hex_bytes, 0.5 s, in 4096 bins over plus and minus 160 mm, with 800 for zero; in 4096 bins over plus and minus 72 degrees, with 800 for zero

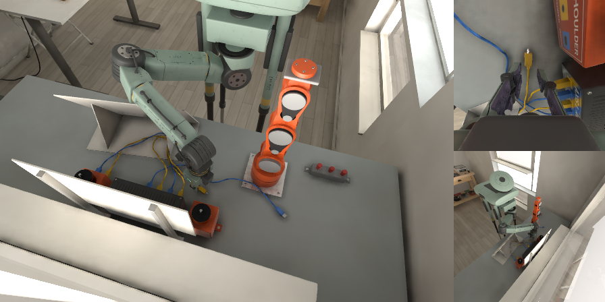R -78 803 346, -8 99 6, -60 0 -80, 30. Base. Camera 860, 2 86 51, 100 -3 0

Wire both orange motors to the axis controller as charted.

80380583A7FE7F9800C03800800800
